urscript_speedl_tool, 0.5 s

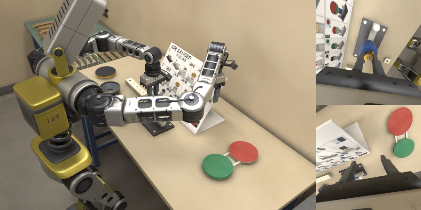R 228 713 987, 0 100 0, 40 0 -92, 71. L -19 780 1067, 0 100 0, -77 0 -64, 24. Base. Camera 934, 0 62 79, 100 0 0

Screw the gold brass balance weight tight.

speedl(in_tool([0.000, 0.000, 0.000, 0.00, 0.00, 0.00]), a=5) # right
rq_move(91) # right
speedl(in_tool([0.000, 0.000, 0.000, 0.01, -0.01, 0.01]), a=5) # left
rq_move(169) # left
set_base([0.000, 0.000, 0.000])
